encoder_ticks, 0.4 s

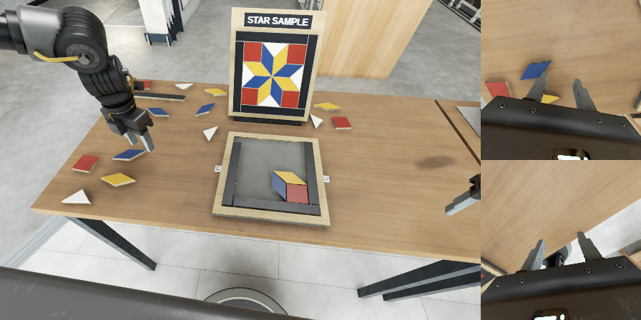R joints 128 70 -128 126 -81 9 -14, 380 -450 86, 0 1 -100, -39 -92 0, 62. L joints 117 44 -127 110 -67 12 -45, 496 346 70, 1 -1 -100, -29 -96 0, 49. Torso joints 681. Base. Head 8 52. Camera 125 11 524, 61 9 -79, 14 -99 0
3502,2841,597,3485,1123,2154,1890,62,3379,2550,605,3298,1286,2185,1536,49,681,0,0,2048,2139,2639

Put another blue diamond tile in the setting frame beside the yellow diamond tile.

3508,2840,599,3485,1119,2160,1890,62,3387,2607,585,3247,1265,2195,1237,49,677,0,0,2048,2140,2639
